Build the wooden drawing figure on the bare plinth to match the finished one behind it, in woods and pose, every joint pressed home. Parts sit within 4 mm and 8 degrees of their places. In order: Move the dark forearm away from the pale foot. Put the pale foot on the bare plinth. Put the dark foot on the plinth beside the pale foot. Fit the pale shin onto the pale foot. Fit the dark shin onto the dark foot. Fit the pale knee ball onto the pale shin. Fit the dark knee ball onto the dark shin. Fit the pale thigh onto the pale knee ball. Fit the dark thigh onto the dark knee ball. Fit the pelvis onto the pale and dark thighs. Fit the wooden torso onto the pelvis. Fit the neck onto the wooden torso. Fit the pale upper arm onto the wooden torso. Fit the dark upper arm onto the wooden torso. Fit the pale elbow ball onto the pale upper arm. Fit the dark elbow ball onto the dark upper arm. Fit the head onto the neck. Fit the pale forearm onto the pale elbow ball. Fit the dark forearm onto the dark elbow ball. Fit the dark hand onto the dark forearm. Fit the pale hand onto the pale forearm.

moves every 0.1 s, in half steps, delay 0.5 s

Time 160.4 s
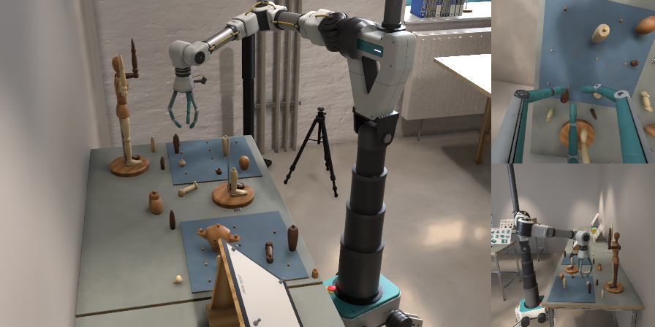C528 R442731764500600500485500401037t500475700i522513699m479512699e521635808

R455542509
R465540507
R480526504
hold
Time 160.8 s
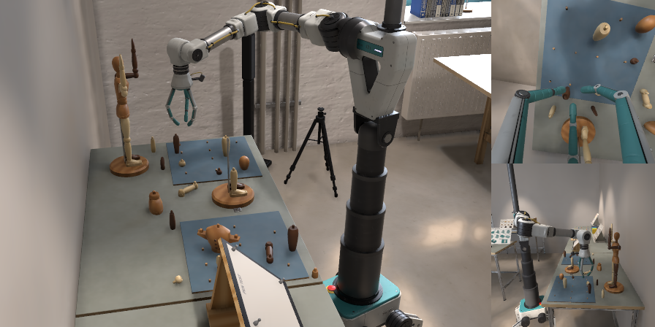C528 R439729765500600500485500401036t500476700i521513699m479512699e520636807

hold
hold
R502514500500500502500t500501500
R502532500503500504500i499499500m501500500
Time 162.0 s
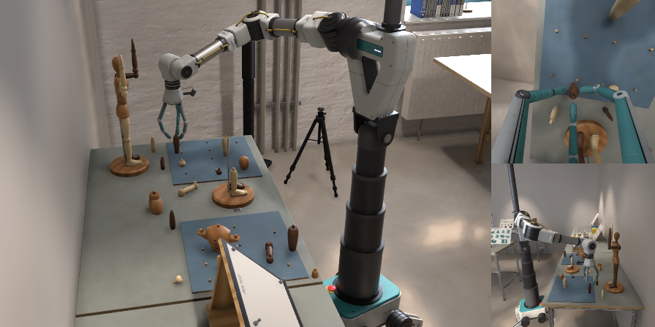C528 R430745767499600501485501401034t500477700i520512699m479512699e513643800

Rt500503500i498499500m502499500
Rt500505500i496498500m504498500
Rt500505500
Rt500505500i496498500m503498500
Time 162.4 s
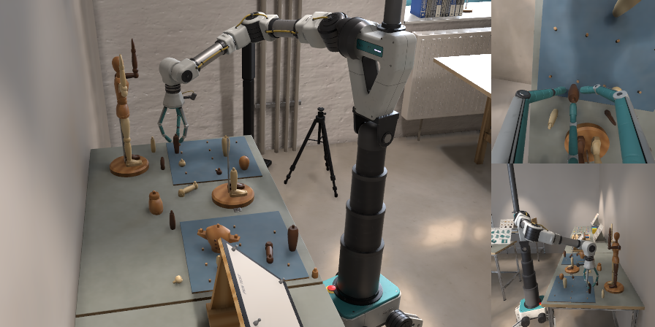C528 R430748767499600501485501401034t500477700i520512699m479512699e512644800

Rt500505500i497498500m503498500
Rt500505500i496497500m503498500
Rt500502500i499499500m501499500
Rt500507497i491494497m509495497
Rt500513494i483490493m517490493
Rt500516494i479488491m521487491
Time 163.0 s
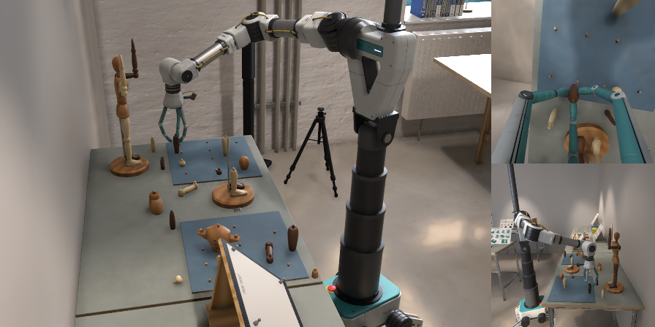C528 R430748767499600501485501401023t500483700i516510699m483510699e513644800

hold
Rt500514495
hold
hold
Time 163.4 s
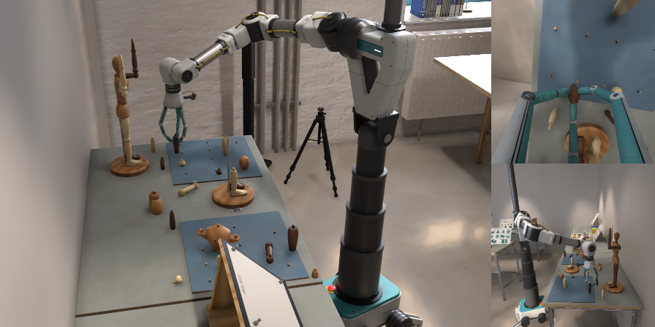C528 R430748767499600501485501401021t500485700i515509700m484510700e513644800

R505476497
R509458492i479490492
R521448473
R539450453498500500500
R557456427
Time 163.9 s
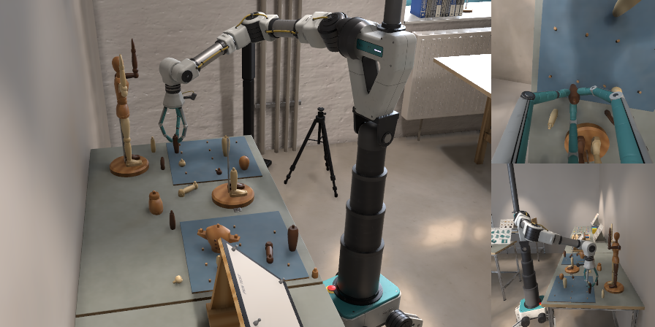C528 R430748767499600501485501401018t500487698i514508699m485509699e513644800

R571464410m522489491
R578470400498500500500
R581476396
R583478395496500499500
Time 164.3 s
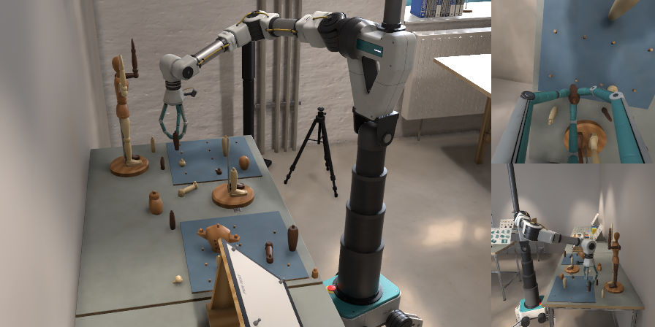C528 R432742764499600501485501401018t500487698i514509699m485509699e514642802

R582480393
R582482393t500513496i478490491
R582484393e482506483
R583482395498500500500e479508478
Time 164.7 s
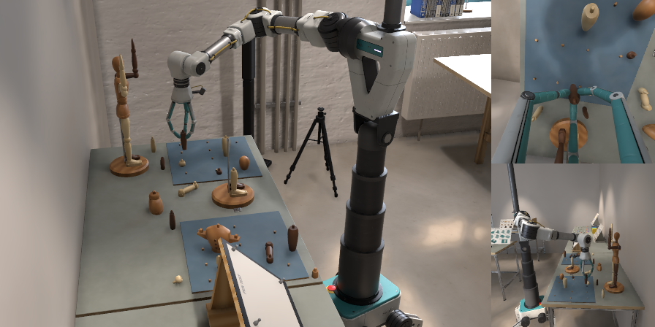C528 R443736749498600500485500401018t500487698i514509699m485510699e516640803

R583482395496500501500
R583482395
R582484393
R582486393498500498500
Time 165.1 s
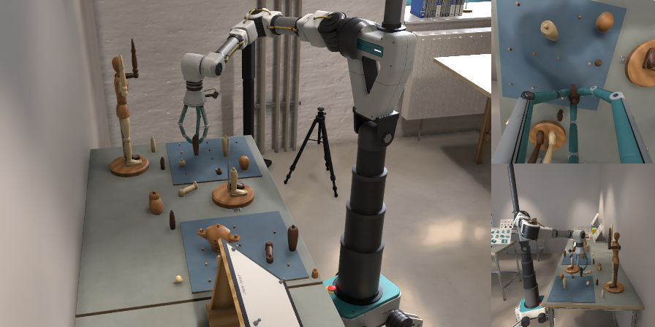C528 R455734733498600499485498401018t500487698i514509699m485510699e515641802

R581488396
R577494405t500512496i478491491
R567502417498498500500
R549516439
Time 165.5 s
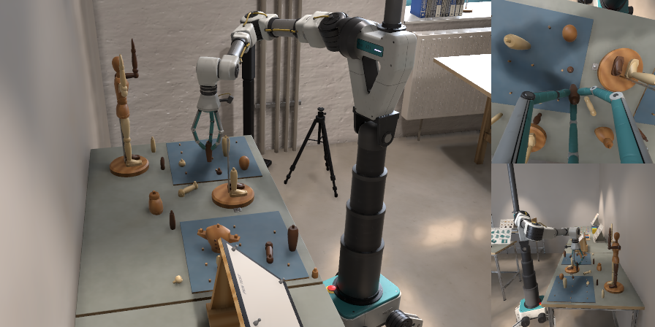C528 R470731712498600497485497401018t500487698i514509699m485510699e509645795

R531524463e490516480
R517520482498500500500
hold
hold
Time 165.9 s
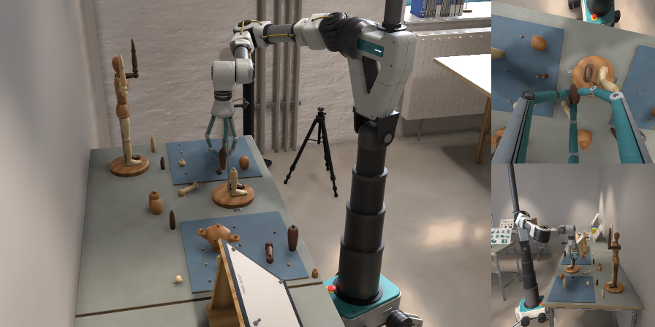C528 R482729696498600496485496401018t500487698i514509699m485510699e504650788

hold
hold
hold
R502500500
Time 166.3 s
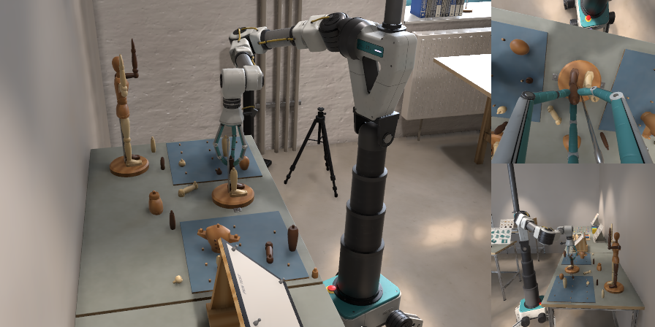C528 R488733688498600496485495401018t500487698i514509699m485509699e501654782

Ri477492491m522490491
hold
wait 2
R505500503498500502500
R507504505
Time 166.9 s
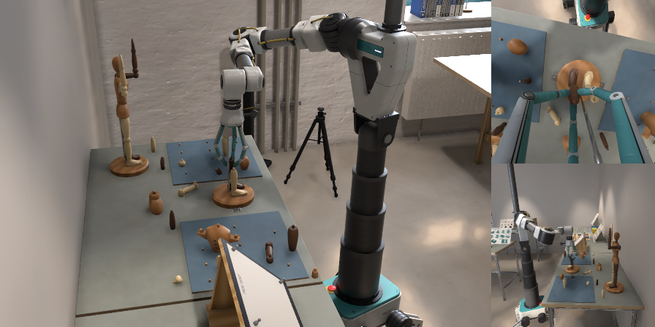C528 R488733688498600495485495401018t500487698i513509699m485509699e501654782

R507508505499500504500
R504510501
R502512500
R502512498
R502512500t500511497i477491491m523490491
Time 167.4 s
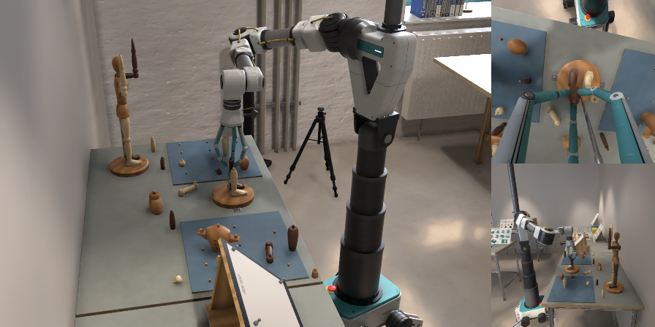C528 R488734688497600495485494401018t500487698i513509699m484510699e501654783

R504512499
R504512499
R504512499
R502516502
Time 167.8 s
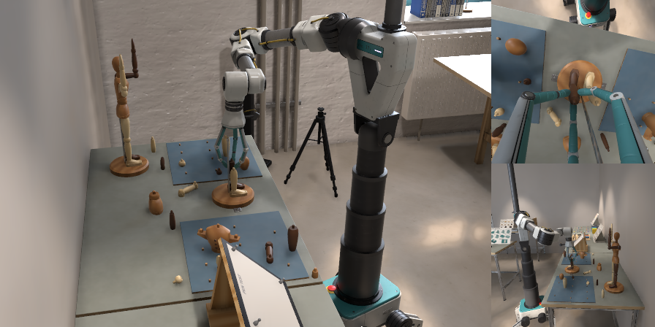C528 R488736689496600494485494401018t500487698i513510699m484510699e501655783

R502518502
R502496500
hold
R502496500
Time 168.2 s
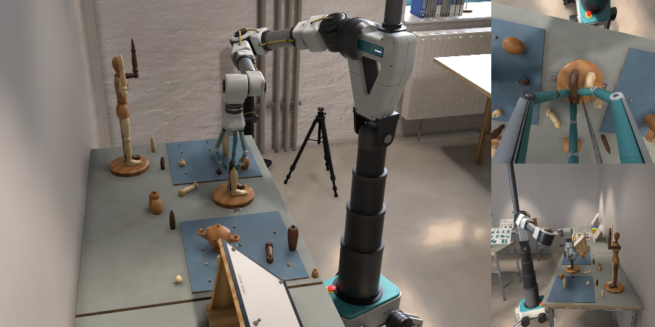C528 R488738689496600494485494401018t500487698i513509699m485510699e502656783

Rt500510497i478491491m524491491
hold
hold
Rt500505498i489495496m512495496
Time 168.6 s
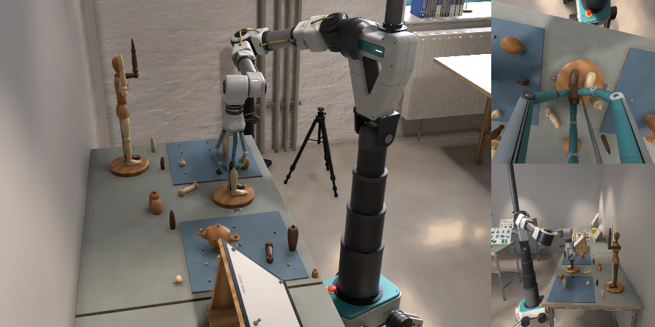C528 R488738689495600494485493401018t500487699i513509699m484510699e502656783

Rt500501500i499500500m500500501
Rt500499500i501500500m499500500
Rt500498500i501501500m499501500
Rt500498500i501501500m499501499
Rt500497500i502501500m498501500
Rt500490500i508504500m493504500
Rt500490500i507503500m494503500
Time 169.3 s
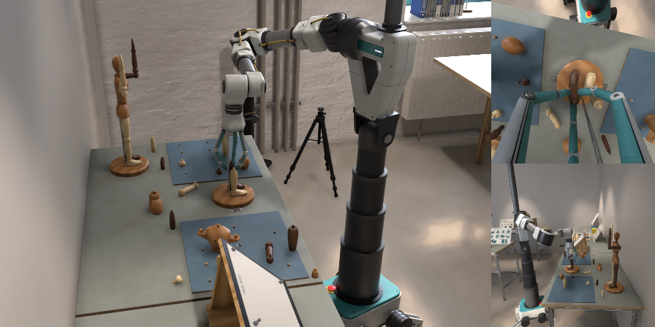C528 R488738689496600494485494401022t500486699i515510699m482511700e502656783

Ri505501500m497501500
hold
Rt500499500
hold
hold
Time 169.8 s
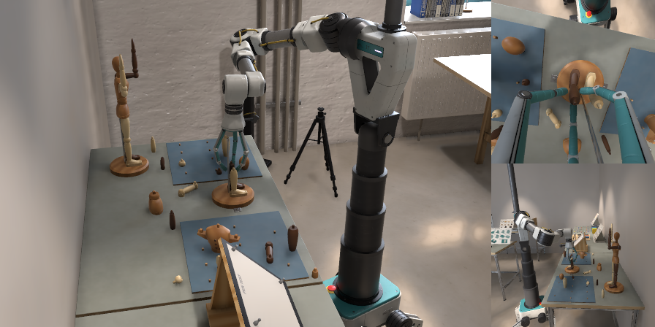C528 R488738689496600494485494401035t500478699i520513699m478514699e502656783

hold
R504484499
R504460499
R501440506500502500500
R495432517500506498500
R485442538502510498500
R468462564502514498500
R450486586502518498500
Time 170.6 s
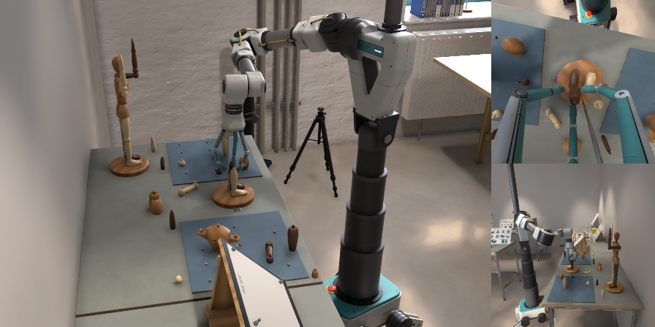C528 R488738689496600494485494401040t500474699i523513699m477514699e502656783

R432506598502524498500
R420524600504526497500
R413536595504528497500
R410542590504528497500
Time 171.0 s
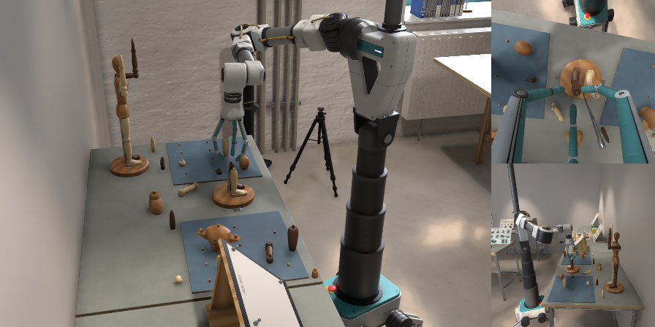C528 R486727693496600495482494402040t500474699i523513699m477514699e504649788

R407546586502530498500
R407550582504530497500
R406552578504530499500
R405554573504526499500e489510486
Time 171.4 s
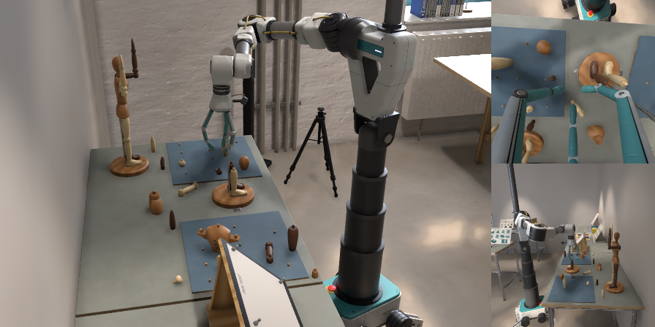C528 R477728707497600496470495405040t500474699i523513699m477514699e509645796

R408556568502524500500
R417552556502520502500
R435546542502516502500
R459534527502510502500
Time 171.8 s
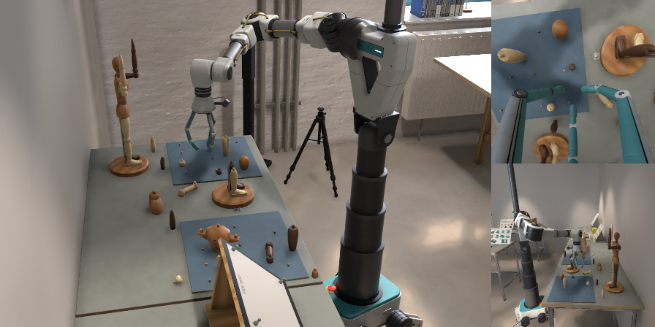C528 R461736723500600497454498411040t500474699i523513699m477514699e512644799

R480518514
hold
hold
hold
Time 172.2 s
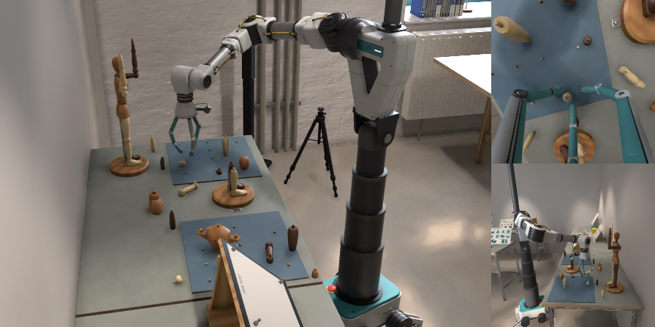C528 R443747736501600499440500420040t500474699i523513699m477514699e509648795

hold
hold
R504496497
hold
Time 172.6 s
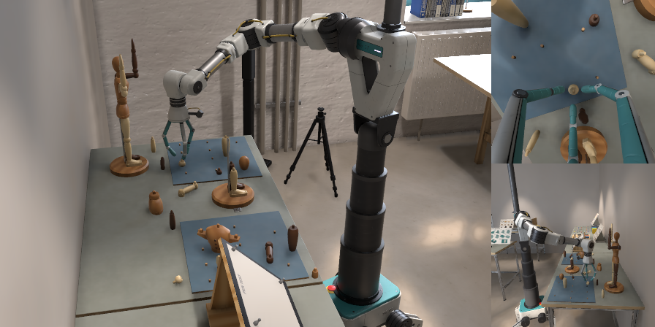C528 R439751739501600500438500422040t500474699i523513699m477514699e508649793

hold
R504510497i499499500m501499500
R503526495500502502500t500508498i489494497m511494497
R504534497t500501500i499499500m501499500
R504534497t500506499i492496498m508496498
R504526499t500497502i505503502m496502502
R504520499
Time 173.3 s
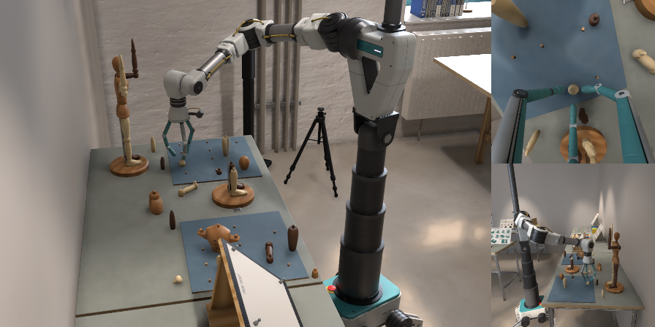C528 R439751739500600500438500422040t500474699i523513699m477514699e508649793

R504512499
Rt500499500
hold
hold
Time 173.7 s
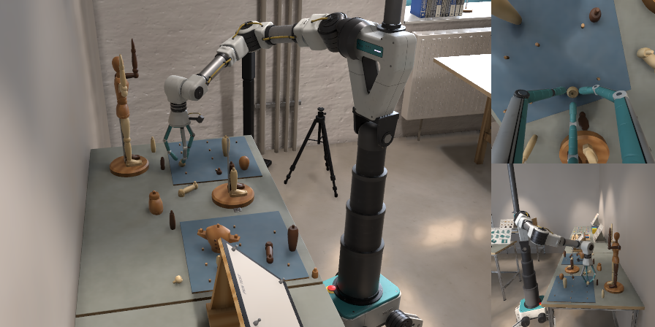C528 R439757738500600500437500422026t500479698i516509698m484510698e507652792

hold
Rt500505500i496497500m504498500
R502496500
Rt500505500i495497500m505498500
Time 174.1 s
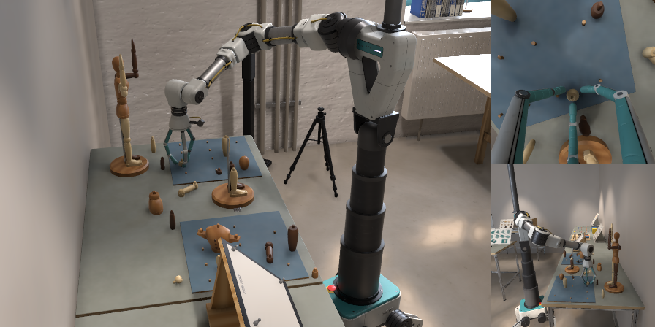C528 R439759738500600500437500422036t500475700i521512700m479512700e507653791

Rt500505500i495498500m504497500
Rt500505500i495498500m504497500
Rt500501500i499499500m501499500
Rt500505498i493495497m508496497
Rt500510496i487492495m514492495
Rt500513495i484491493m517491493
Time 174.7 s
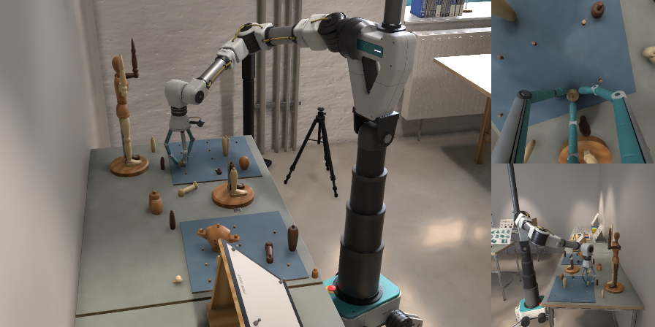C528 R439759738500600500437500422026t500480700i517510700m483510700e507653791

hold
Rm515490494
hold
Rt500510497i486492495
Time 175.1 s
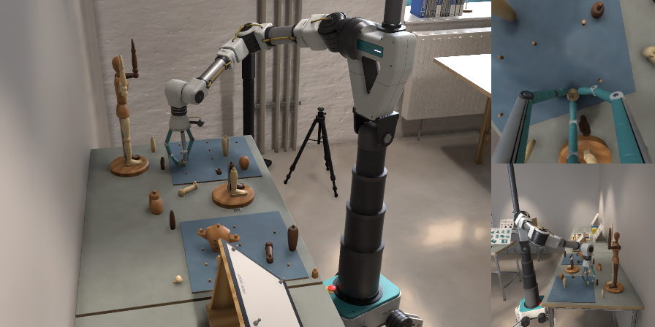C528 R439759738500600500437500422023t500482700i515509700m485509700e507652791

hold
hold
R507476496
R513452491
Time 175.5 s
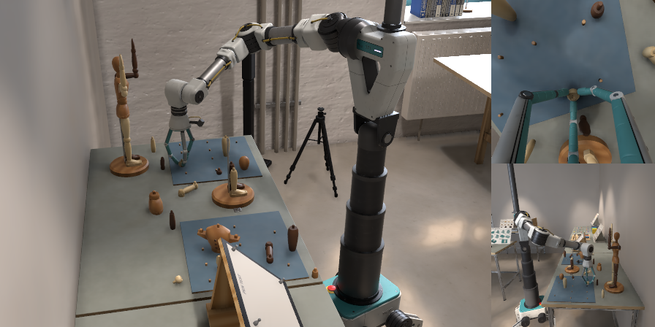C528 R439759738500600500437500422020t500484698i514508699m486509699e507652791

R529426480500498500500
R545412468500496500500t500504499i496498499m504498499
R560400455500494500500t500505499i494497499m505497499
R568396443500494500500t500506499i493496498m507496498
R572396434500494498500t500508498i491494497m509495497
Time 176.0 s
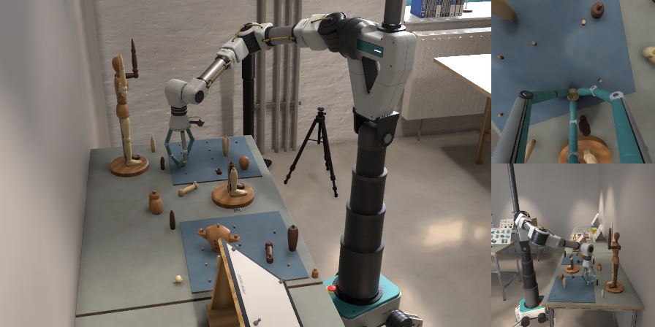C528 R439758738500600500437500422018t500484698i513508699m487508699e507652792

R573398428500492498500t500509498i490494496m510494496
R572402424500492498500
R574406422500492498500t500508497i490493496e485486485
R575410417500492498500e479488478
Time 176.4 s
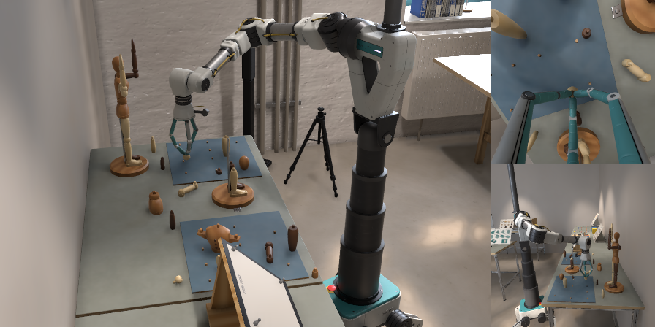C528 R446742732499600500439499421004t500490697i507504697m493504697e510646797

R575412415500492500500e473490469
R576416411500492500500
R575420407500492500500
R576426403500494498500
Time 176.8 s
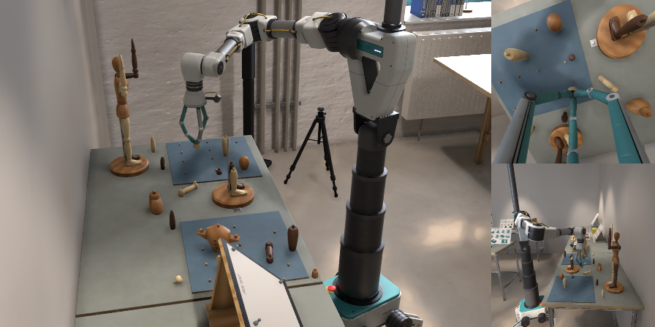C528 R457727721499600499442499419003t500491698i506504697m494504697e510644797

R575432399500494498500
R575442397500494498500
R571456400500494498500
R562482414500494500500
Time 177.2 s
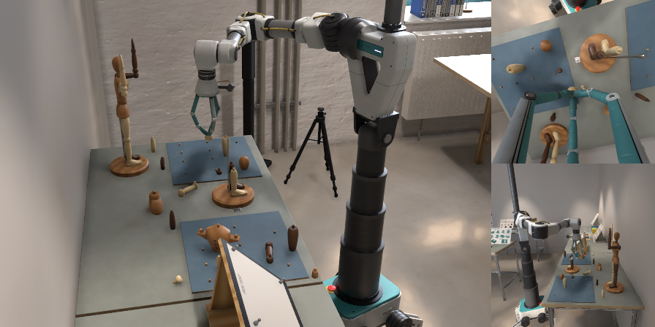C528 R469712707499600499446499416003t500491698i506504697m494504697e505642792

R549510431e477510448
R532546457
R518576478
R509602492
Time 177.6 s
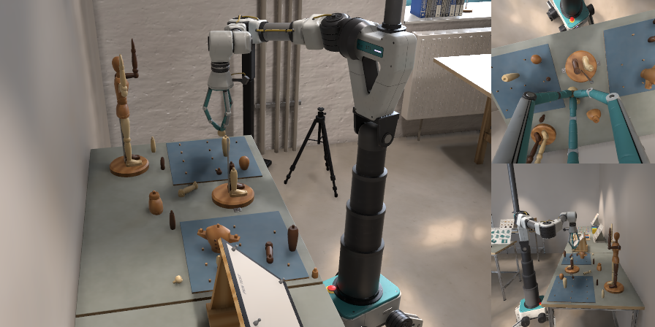C528 R483700687499600499449499414003t500491698i506504697m494504697e494644775

R504614499
R502602500
R504580499498498500500
R504546499
